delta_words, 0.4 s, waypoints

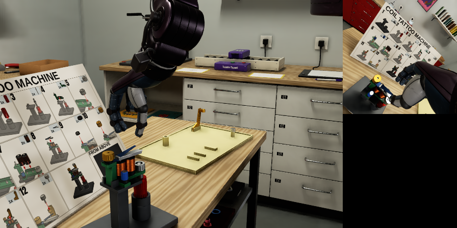R -74 201 632, 0 100 1, -78 0 63, 30, tips 13 17 104, 20 60 105, 6 60 105, -9 33 55, -18 33 50. Base. Camera 402, 0 27 96, 100 0 0

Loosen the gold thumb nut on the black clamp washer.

R left 18 up 20 near 17 ccw 29 open 1t500500500i500501500m500500500r500500500l500500500 B500500500
